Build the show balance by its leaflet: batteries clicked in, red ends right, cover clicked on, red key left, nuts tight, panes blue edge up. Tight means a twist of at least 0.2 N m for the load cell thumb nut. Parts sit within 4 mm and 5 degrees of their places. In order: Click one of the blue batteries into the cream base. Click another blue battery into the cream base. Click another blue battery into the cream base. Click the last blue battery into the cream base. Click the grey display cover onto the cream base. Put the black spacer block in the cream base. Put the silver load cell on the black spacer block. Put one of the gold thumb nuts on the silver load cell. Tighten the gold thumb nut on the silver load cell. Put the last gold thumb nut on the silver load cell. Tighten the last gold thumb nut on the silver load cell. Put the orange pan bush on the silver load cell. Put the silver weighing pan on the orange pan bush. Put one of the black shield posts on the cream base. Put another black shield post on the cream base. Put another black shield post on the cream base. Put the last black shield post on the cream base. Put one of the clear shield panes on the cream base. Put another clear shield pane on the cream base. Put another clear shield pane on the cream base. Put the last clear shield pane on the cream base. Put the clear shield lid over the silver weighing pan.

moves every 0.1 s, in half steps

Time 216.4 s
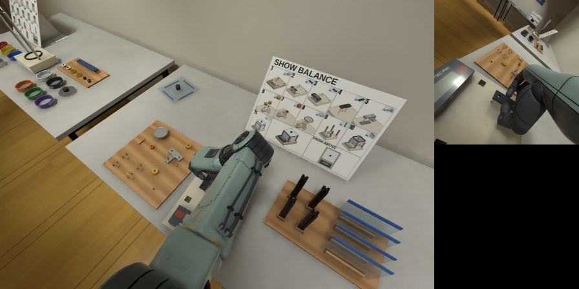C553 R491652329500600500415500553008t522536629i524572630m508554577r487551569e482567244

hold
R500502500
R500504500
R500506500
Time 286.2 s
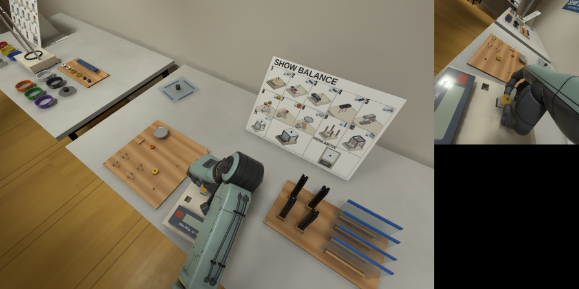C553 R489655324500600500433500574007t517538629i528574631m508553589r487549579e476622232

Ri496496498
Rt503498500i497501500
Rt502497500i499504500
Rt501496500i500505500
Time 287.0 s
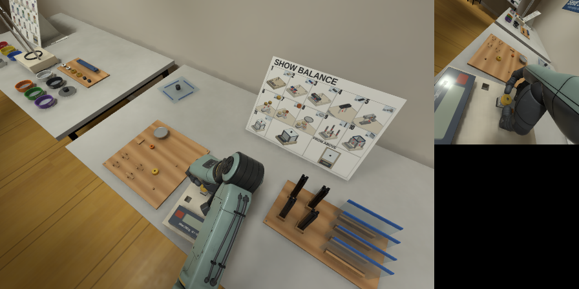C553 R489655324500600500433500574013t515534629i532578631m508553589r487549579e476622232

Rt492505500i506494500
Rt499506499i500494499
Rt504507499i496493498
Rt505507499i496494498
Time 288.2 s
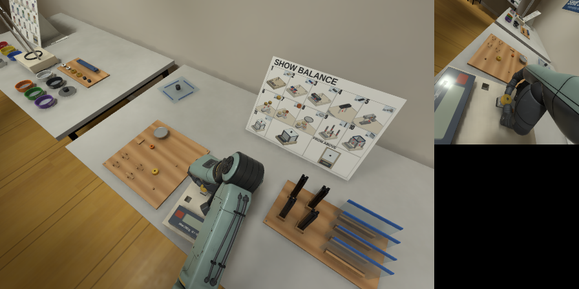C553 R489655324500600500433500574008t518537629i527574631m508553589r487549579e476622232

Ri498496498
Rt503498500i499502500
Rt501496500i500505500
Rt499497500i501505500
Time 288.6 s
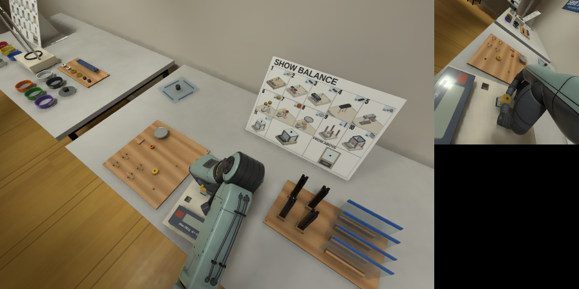C553 R489655324500600500433500574011t523535629i524577631m508553589r487549579e476622232

Rt494499500i506502500
Rt489501500i511498500
Rt486503500i512495500
Rt490504500i508494500
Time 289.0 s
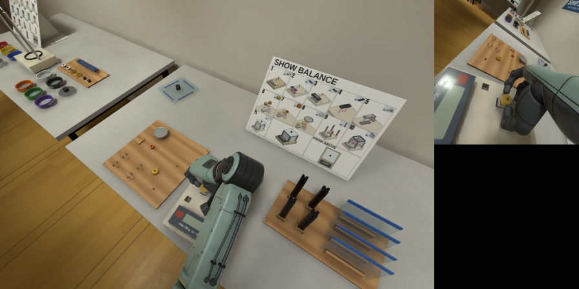C553 R489655324500600500433500574012t512534629i535577631m508553589r487549579e476622232

Rt496506499i502494499
Rt502507499i498493498
Rt505507499i496493498
Rt505504500
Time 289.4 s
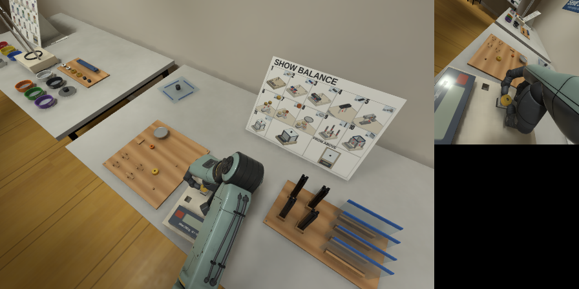C553 R489655324500600500433500574001t509541628i537570630m508553589r487549579e476622232

Ri496497499
Rt505501499i496497498
Rt507501499i495498498
Rt508500499i495498498
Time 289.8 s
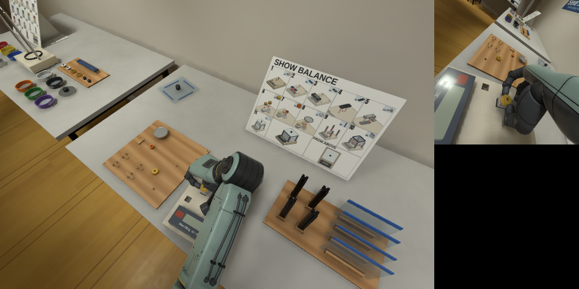C553 R489655324500600500433500574004t512540629i534572631m508553589r487549579e476622232

Rt508501499i493498498
Rt508502498i494497498
Rt508503498i495497498
Ri497496498
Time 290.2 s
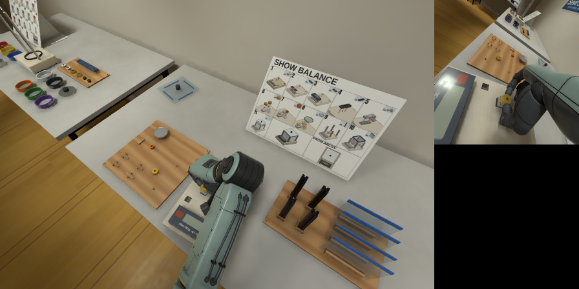C553 R489655324500600500433500574008t520537629i526575631m508553589r487549579e476622232

Rt503498500i498501500
Rt502497500i499504500
Rt501496500i500505500
Rt497498500i504503500
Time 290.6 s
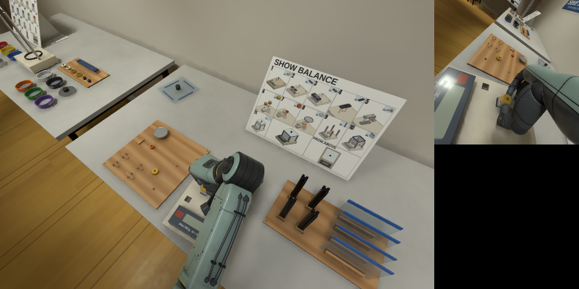C553 R489655324500600500433500574012t523534629i524577631m508553589r487549579e476622232

Rt490500500i509500500
Rt486503500i513496500
Rt488504500i511494500
Rt494505499i505494499
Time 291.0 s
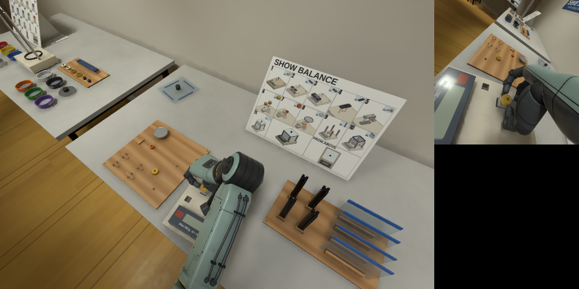C553 R489655324500600500433500574010t509535629i537576631m508553589r487549579e476622232

Rt500506499i499493498
Rt504507499i496493498
Rt505505500i496494499
Rt504503500i496496499
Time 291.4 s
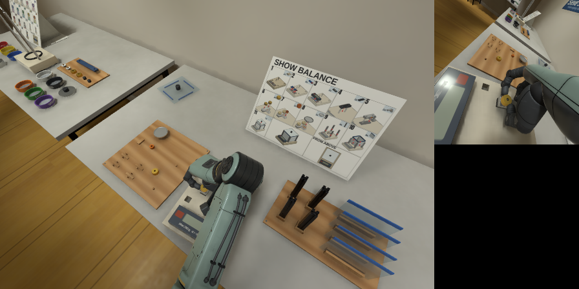C553 R489655324500600500433500574001t510541628i537570630m508553589r487549579e476622232

Rt505501499
Rt505501499i495498498
Rt507501499i495498498
Rt508501499i494498498
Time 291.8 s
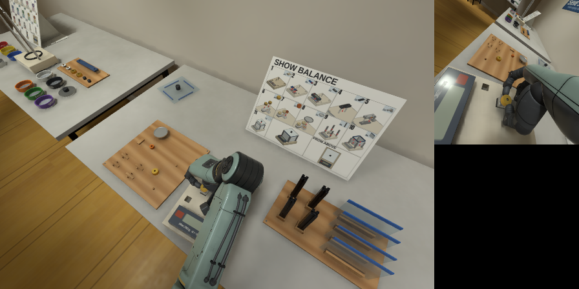C553 R489655324500600500433500574005t513539629i533572631m508553589r487549579e476622232

Rt508501498i494497498
Rt507502498i494497498
Rt506503498
Rt503498500i497501500
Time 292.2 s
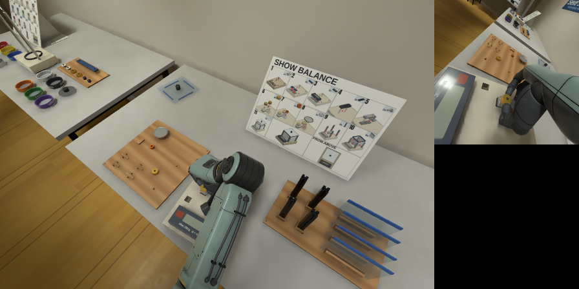C553 R489655324500600500433500574008t521537629i525575631m508553589r487549579e476622232

Rt503497500i499503500
Rt502497500i500505500
Rt499498500i502504500
Rt493499500i507501500
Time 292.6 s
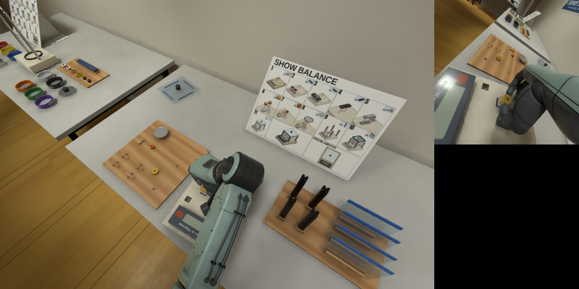C553 R489655324500600500433500574014t523533629i525579631m508553589r487549579e476622232

R500502500t487501500i511497500
Rt486504500i512494500
R500500500t491505500i508494500
Rt498506499i502494499
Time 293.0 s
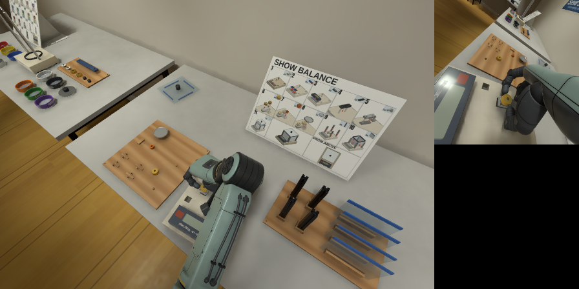C553 R489655324500600500433500574008t508536629i538574631m508553589r487549579e476622231

Rt503507499i497493498
Rt505507499i495493498
Rt505504500i496496499
Rt504502499i496497498
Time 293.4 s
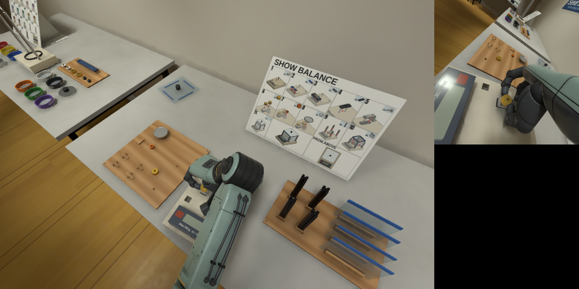C553 R489655324500600500433500574001t510542629i536570631m508553589r487549579e476622232

Rt505501499i496498498
Rt506500499i495498498
Rt507501499i494498498
Rt508501499i494498498
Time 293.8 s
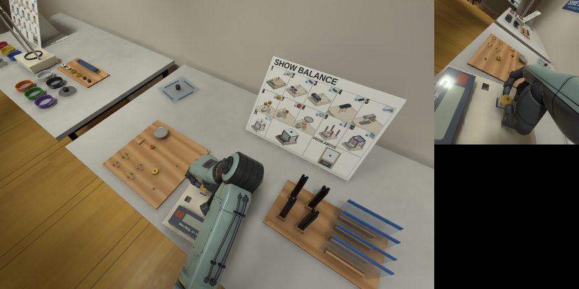C553 R489655324500600500433500574005t513539629i532572631m508553589r487549579e476622232

Rt508502498i494497498
Rt508503498
Ri497496498
Rt503498500i498502500
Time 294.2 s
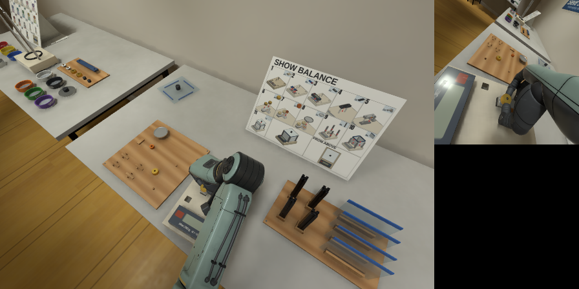C553 R489655324500600500433500574008t521537629i525574631m508553589r487549579e476622232

Rt501496500i499505500
Ri501505500
Rt496498500i505503500
Rt490501500i510499500
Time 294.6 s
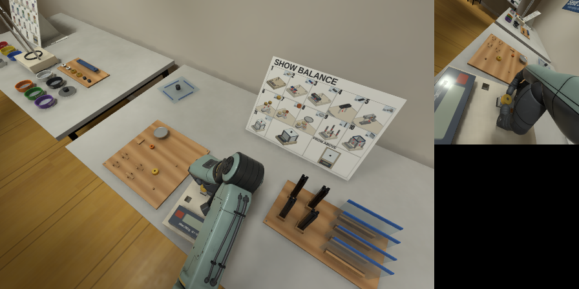C553 R489655324500600500433500574014t521533629i525579631m508553589r487549579e476622232

Rt486503500i513495500
Rt489505500i510494500
Rt495505499i504494499
Rt501506499i498494498
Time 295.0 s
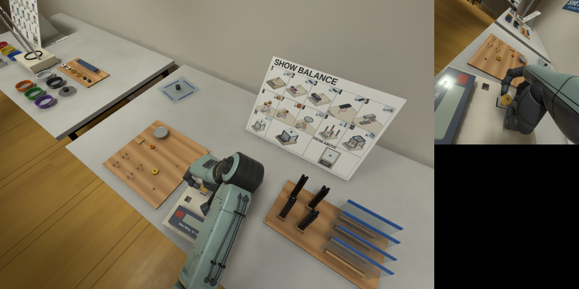C553 R489655324500600500433500574008t508537629i538574631m508553589r487549579e476622232

Rt505507499i496493498
Rt505505500i496495499
hold
hold
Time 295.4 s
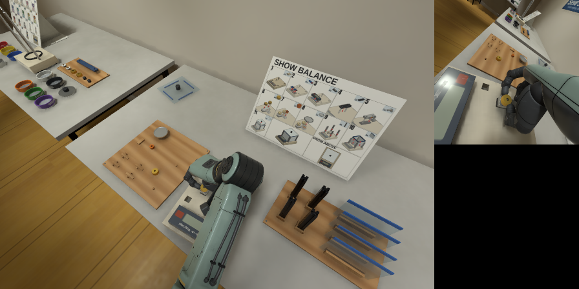C553 R489655324500600500433500574002t510541629i536571631m508553589r487549579e476622232

Rt504502499i497497498
Rt505501499i496497498
Rt505501499i496497498
Rt505501499i496497498
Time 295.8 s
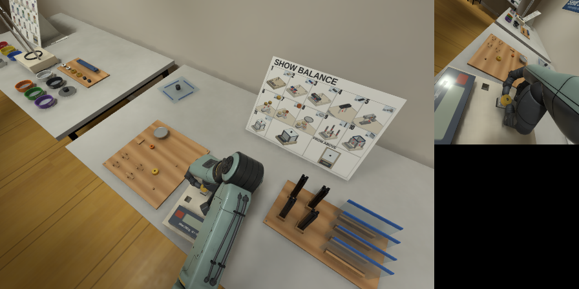C553 R489655324500600500433500574004t512540629i533572631m508553589r487549579e476622232

Rt505502499
hold
Rt501498500i500501500
Rt499497500i501503500
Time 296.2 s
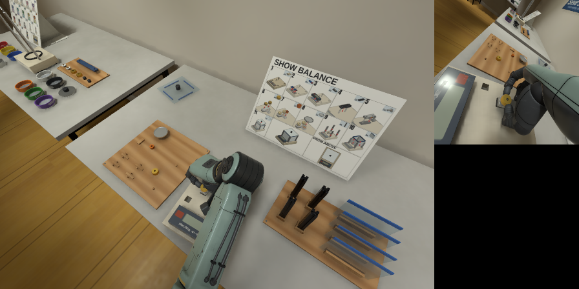C553 R489655324500600500433500574006t514538629i532574631m508553589r487549579e476622232

Rt499496500i502504500
Rt498497500i503502500
Rt496499500i504500500
Rt494501500i505498500
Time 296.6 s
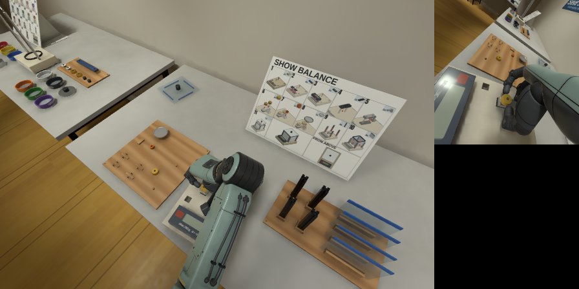C553 R489655324500600500433500574011t512535629i535577631m508553589r487549579e476622232

Rt494502500i504497500
Rt497503500i501496500
Rt501505499i498495499
Rt504507499i496493498
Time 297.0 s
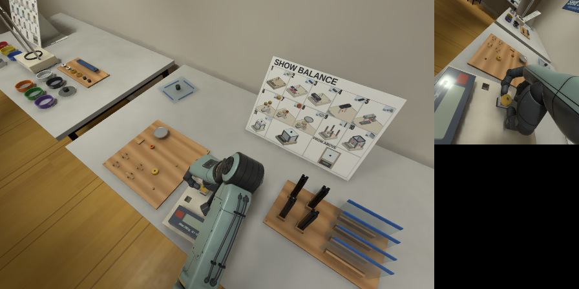C553 R489655324500600500433500574006t507538629i538572631m508553589r487549579e476622231

Rt505507499i496494498
Rt505504500
hold
hold
Rt503502499
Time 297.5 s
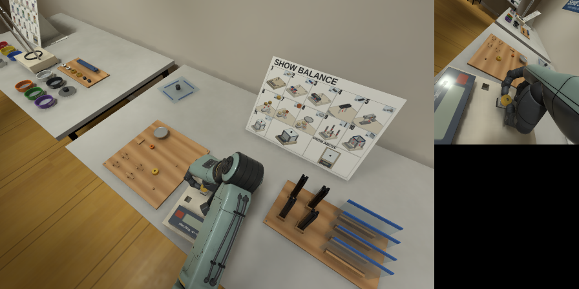C553 R489655324500600500433500574001t511542629i536570631m508553589r487549579e476622232

Ri497497498
hold
hold
Rt503502499
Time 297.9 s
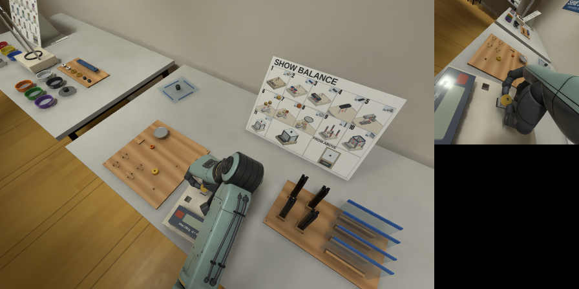C553 R489655324500600500433500574002t511541629i535571631m508553589r487549579e476622232

hold
Rt500501499i499498498
Rt498498500i502501499
Rt496496500i503503500
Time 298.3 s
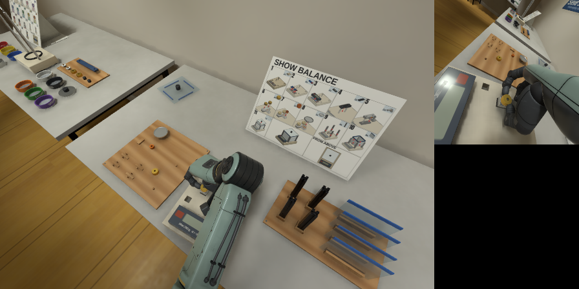C553 R489655324500600500433500574003t511540628i535572630m508553589r487549579e476622232

Rt499495500i501504500
Rt505495500i496505500
Rt510496500i490505500
Rt512497500i488504500
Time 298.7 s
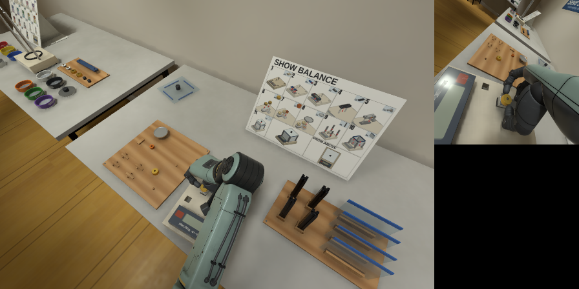C553 R489655324500600500433500574012t514534628i532578631m508553589r487549579e476622231

Rt499500500i501500500
Rt501499500i499501500
Rt503498500i496502500m500499501r500499500
hold
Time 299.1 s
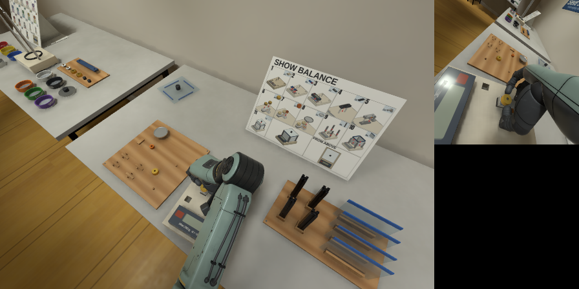C553 R489655324500600500433500574015t519533628i527580631m508553589r487549579e476622232

R500500500502496501500t503500500i496500500
R500500500505488503500
R500500500506484506500
R502500501506482506500i500499500
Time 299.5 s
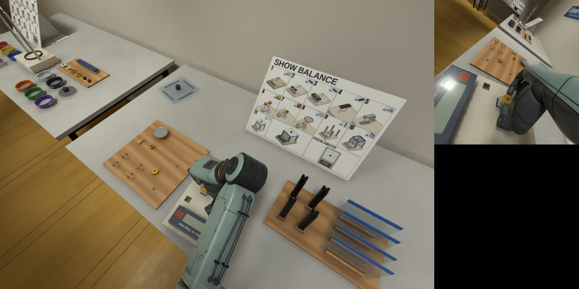C553 R489655324498600502429497570014t522533629i523580631m508552590r487549579e477621232

R502500501504486505500
hold
hold
Rt500501500i500498500
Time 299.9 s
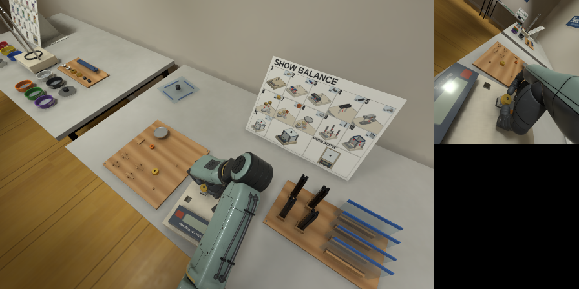C553 R489655324495600504424494564014t522533628i523580631m508552590r487549579e478621233

Rt501505500i501495500
Ri501495500
Rt500504500i500495500
Rt500498500i500499500
Rt500500499i500497498m500500498r500500499
Rt501502498m500499496r500500496
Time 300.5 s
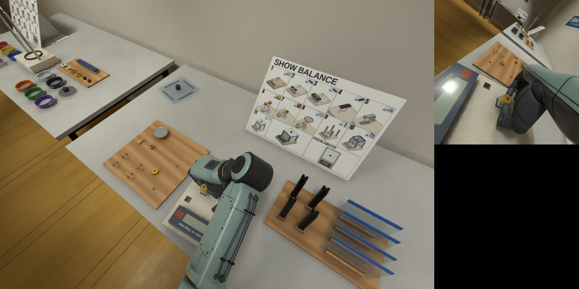C553 R489655324495600504424494564010t522534629i524575631m508552589r487548579e478621233

Rt501504498i501496498
Rm500500496r500500496
Rt500503499m500500496r500500497
Rm500500496r500500497
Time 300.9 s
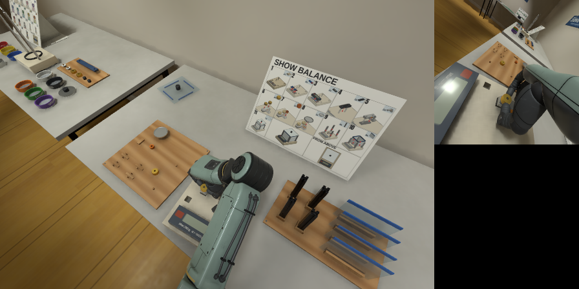C553 R489655325495600504424494564008t523536628i524575630m508552584r487549574e478621233

Rm500500496r500501497
hold
Rm500501497r500501498
hold
Rm500501498r500501498
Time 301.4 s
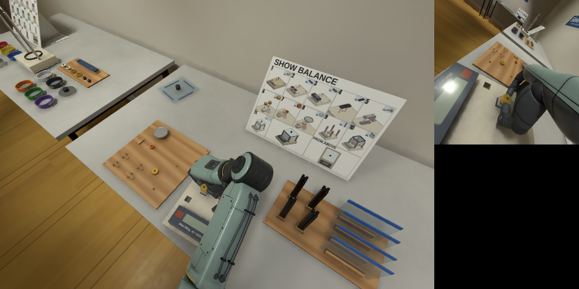C553 R489655325495600504424494564009t522536628i524575630m508553578r487550570e478621233

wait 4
Ri500499499m500500502r500500501
Rt500498500i500504500m500500503r500499503
Rt499497500i502505500m500500504
Rt494498500i506503500m500500503r500499503
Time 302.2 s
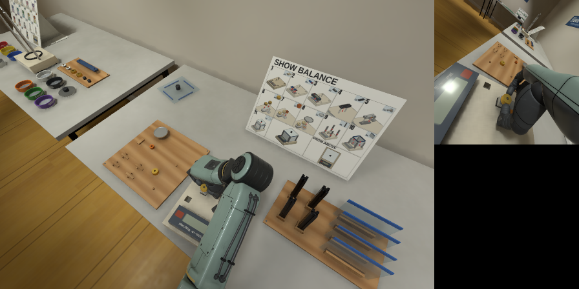C553 R489655324495600504424494564013t522534628i525579630m508553581r487550572e478621233

Rt489501500i511498500m500500503r500500502
Rt486504500i512495500r500500502
Rt490505500i508494500m500500502r500500502
Rt497506500i503494500r500500502
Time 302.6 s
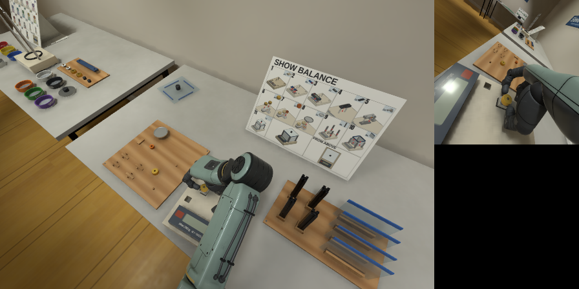C553 R488655324495600504424494564008t509537629i538574630m508553584r487549575e478621233

Rt501507499i497493499m500500501
Rt503508498i495493498m500500501r500500501
Rt504505498
Ri496496498m500500501r500500501
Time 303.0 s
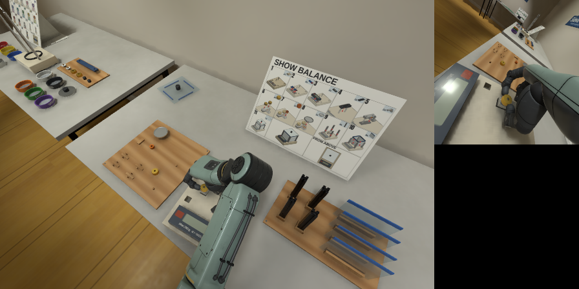C553 R488655324495600504424494565002t511541629i536571631m508553585r487549576e478621233

Rt504503499i496497498
Rt506502499i495497498
Rt507502498i494498498
Rt508502498i493497498
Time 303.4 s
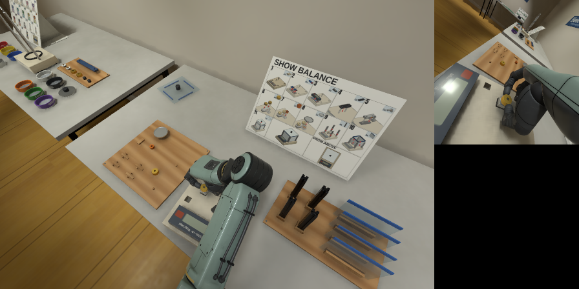C553 R488655324495600504424494564006t515538629i530574631m508553586r487550576e478621233

Rt509503498i494497498m500500501
Rt508504498i496496498
Rt506504498
Rt503499499i499501499
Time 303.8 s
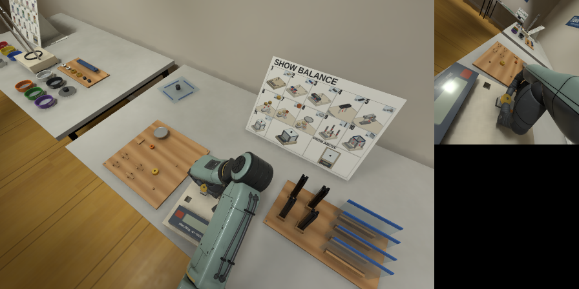C553 R489655325495600504424494564008t523536629i524575631m508553587r487550576e478621233

Rt502498499i499504499
Rt501497499i499505499
Rt497498500i503503500
Rt490500500i509499500
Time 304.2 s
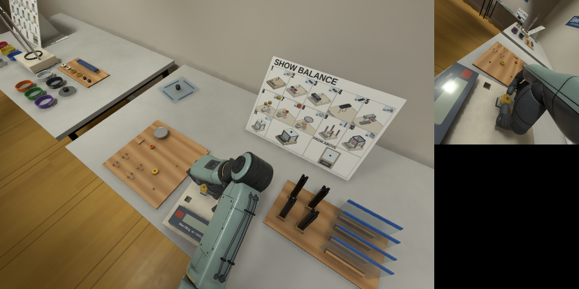C553 R489655324495600504424494564014t523534628i524579630m508553587r487550576e478621233

Rt485503500i513495500r500500501
Rt486504500i511494500
Rt493505500i505494500
Rt499507499i499494499
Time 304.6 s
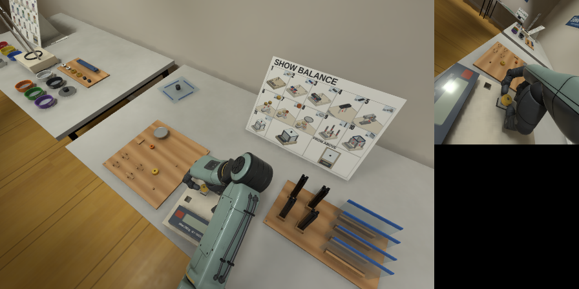C553 R489655324495600504424494565007t509537629i538573630m508553587r487550577e478621233

Rt502508499i496493499
Rt504507499
Ri496496498
Rt504503499
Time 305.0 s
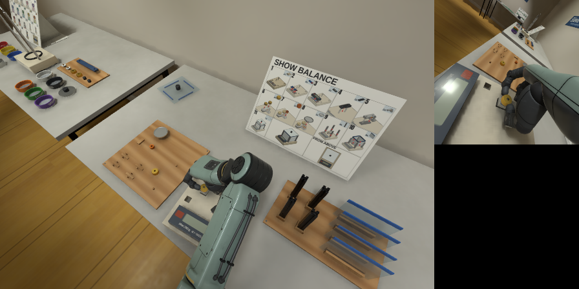C553 R488655324495600504424494564002t511541629i535571631m508553587r487550577e478621233

Rt505502498i495497498
Rt506501498i494497498
Rt507502498i493498498
Rt508503498i494497498
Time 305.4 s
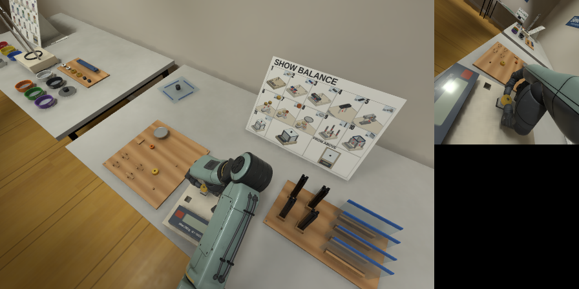C553 R488655324495600504424494564007t517538629i529574631m508553587r487550577e478621233

Rt508503498i495497498
Rt507504498
Rt504499499i498500499
Rt502498499i499503499
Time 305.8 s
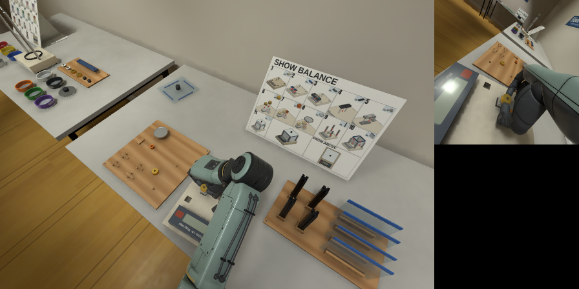C553 R489655324495600504424494564009t524536629i524575631m508553587r487550577e478621233

Rt501497499i499505499
Rt498498500i501504500
Rt492499500i506501500
Rt486502500i512497500
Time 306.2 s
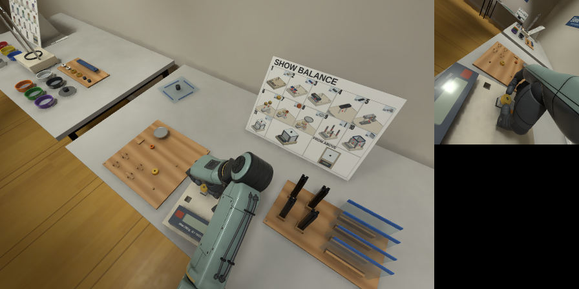C553 R489655324495600504424494564013t519534628i528579630m508553587r487550577e478621233

Rt485504500i513494500
Rt490505500i508494500
Rt498506500i502494500
Rt502508499i497493499
